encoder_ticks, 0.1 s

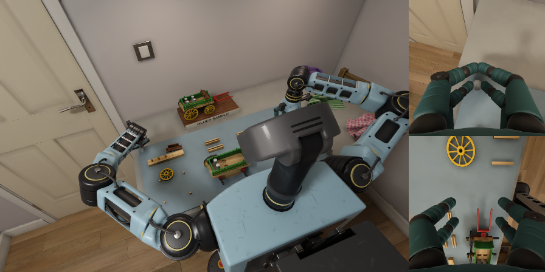R joints 132 72 -119 118 -74 94 42, 402 -301 985, 0 0 -100, -100 -3 0, 64, tips 19 -40 131, 19 41 131, -19 40 131, -19 -40 131. L joints 102 46 -122 77 -108 47 -32, 672 348 865, 56 15 -82, 26 -97 0, 0, tips 19 7 128, 19 -4 127, -19 -12 130, -19 14 130. Torso joints 625. Base. Camera -100 190 1629, 66 -16 -74, -33 -94 -8
3553,2863,689,3387,1208,3119,2524,64,19,-40,131,19,41,131,-19,40,131,-19,-40,131,3212,2573,664,2925,825,2578,1689,0,19,7,128,19,-4,127,-19,-12,130,-19,14,130,625,0,0,2048

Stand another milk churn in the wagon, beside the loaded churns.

3553,2863,689,3387,1208,3119,2524,64,19,-41,131,19,41,131,-19,40,131,-19,-41,131,3224,2580,667,2933,830,2589,1682,0,19,-1,125,19,9,120,-19,11,119,-19,-9,119,625,0,0,2048
